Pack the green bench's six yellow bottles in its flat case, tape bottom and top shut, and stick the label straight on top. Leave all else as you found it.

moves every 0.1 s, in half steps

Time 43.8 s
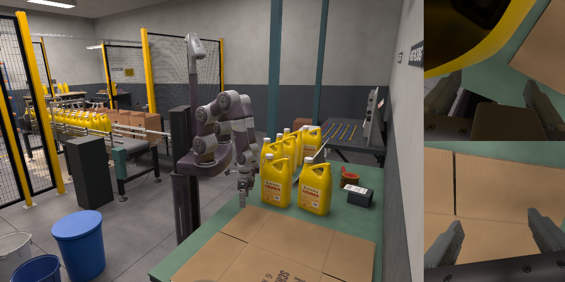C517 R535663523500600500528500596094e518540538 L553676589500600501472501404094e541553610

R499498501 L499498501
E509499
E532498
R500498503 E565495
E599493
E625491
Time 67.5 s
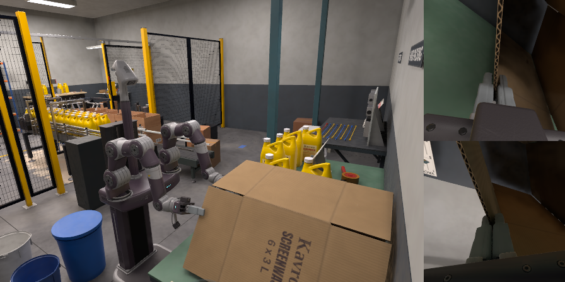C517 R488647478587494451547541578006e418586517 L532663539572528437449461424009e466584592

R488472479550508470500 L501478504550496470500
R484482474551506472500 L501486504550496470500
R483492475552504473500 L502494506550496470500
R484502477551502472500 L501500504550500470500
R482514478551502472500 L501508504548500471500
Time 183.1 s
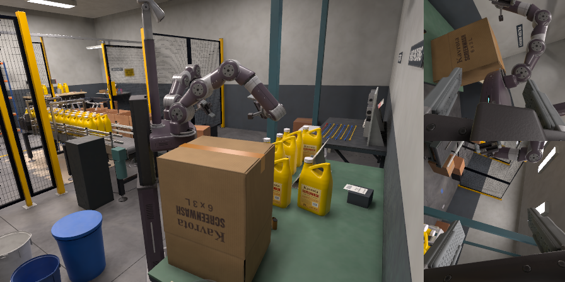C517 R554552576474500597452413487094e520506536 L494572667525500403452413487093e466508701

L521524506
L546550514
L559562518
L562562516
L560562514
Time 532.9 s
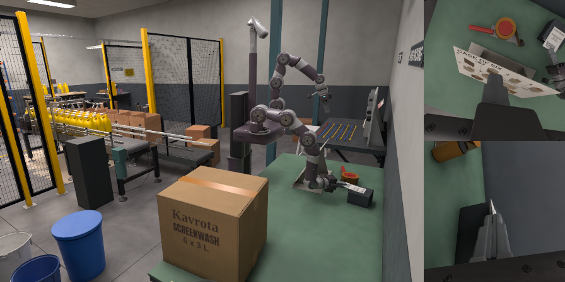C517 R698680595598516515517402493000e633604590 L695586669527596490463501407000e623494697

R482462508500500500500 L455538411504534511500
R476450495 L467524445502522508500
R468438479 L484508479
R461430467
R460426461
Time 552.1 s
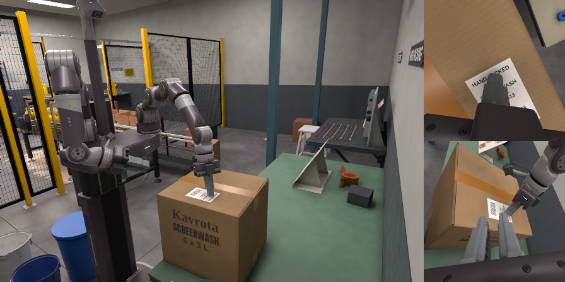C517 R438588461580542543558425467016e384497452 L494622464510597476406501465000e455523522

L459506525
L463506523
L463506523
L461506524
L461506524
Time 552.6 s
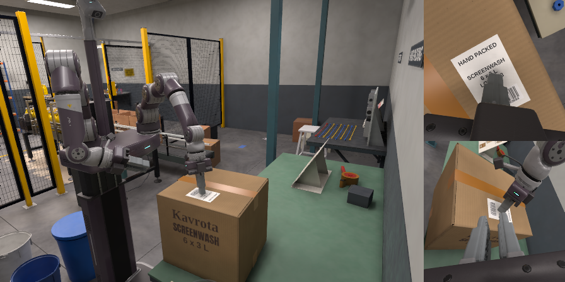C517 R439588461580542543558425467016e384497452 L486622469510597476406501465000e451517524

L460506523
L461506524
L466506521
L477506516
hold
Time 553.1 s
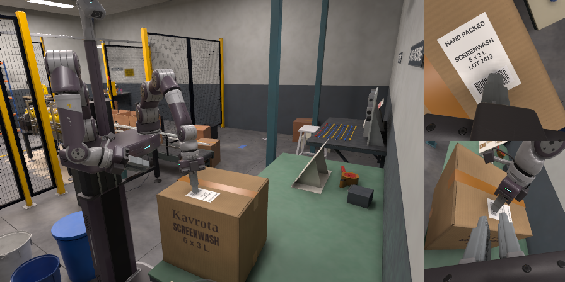C517 R438588461580542543558425467016e384497452 L480622472510597477406501465000e448514525

hold
hold
R487488482500500500540 L492466511502498503500
R476480461500500500540 L492428523502498503540
R469474453500500500540 L503410542499500503540
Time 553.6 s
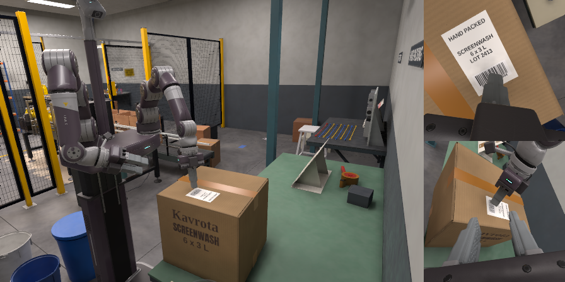C517 R436586456580542543558425467056e382496452 L479615474509597478407500464000e446509528

R471476457500500500538 L511424565501500502540
R483484473 L520438580501500502540
L527446588501500502540
L527450593501500502525
L526450591
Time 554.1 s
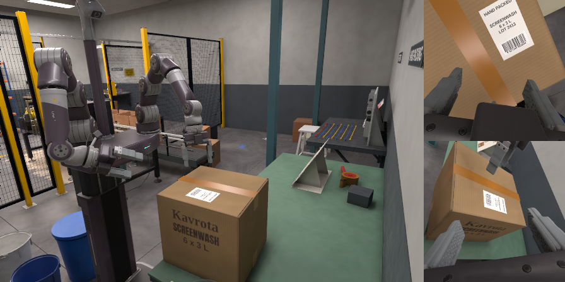C517 R432583450580542543558425467094e378495451 L484599493507597477407499464094e444496544

R499498503 L523450590
L522450591502500499500
L523450593
L524450592
L526450591
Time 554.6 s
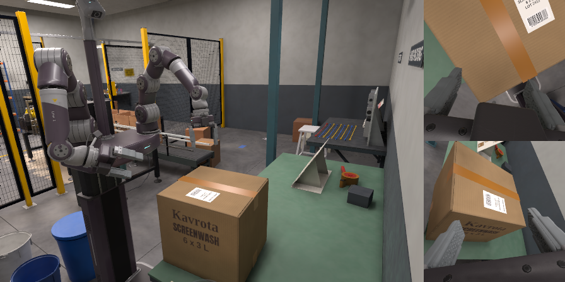C517 R432583450580542543558425467094e378495451 L490586516507597477407499464094e440487560

L523454586
L513470555
L504488523
hold
L498498501
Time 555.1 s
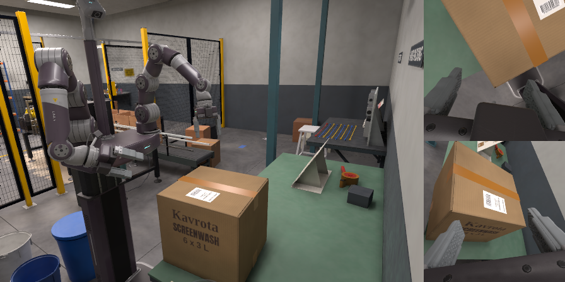C517 R432583450580542543558425467094e378495451 L494580527507597477407499464094e438485566

hold
hold
R497498504
L497500504
hold
hold
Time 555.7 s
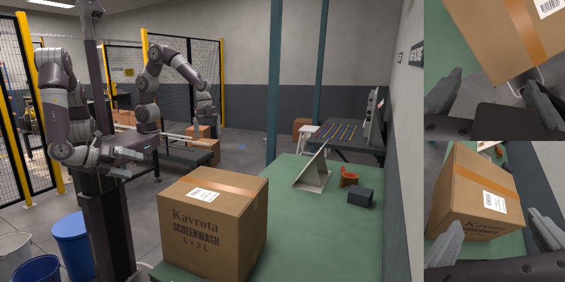C517 R432583450580542543558425467094e378495451 L494580527507597478407499464094e437485566

hold
hold
hold
hold
hold
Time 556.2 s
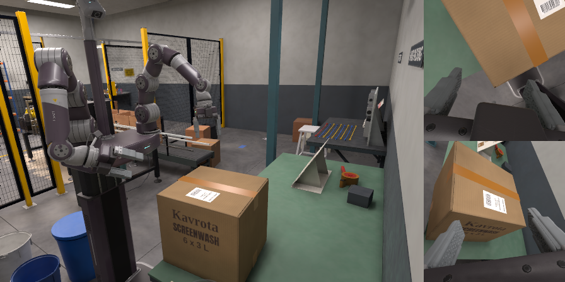C517 R432583450580542543558425467094e378495451 L494580527507597478407499464094e437485566

hold
hold
hold
hold
hold
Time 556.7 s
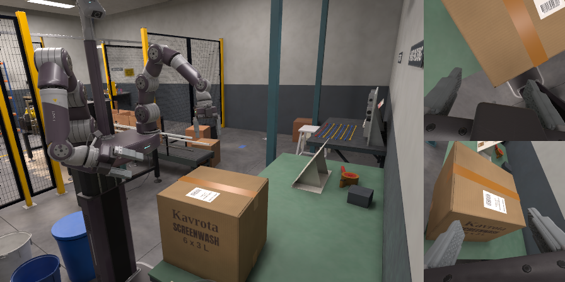C517 R432583450580542543558425467094e378495451 L494580527507597478407499464094e437485566

done
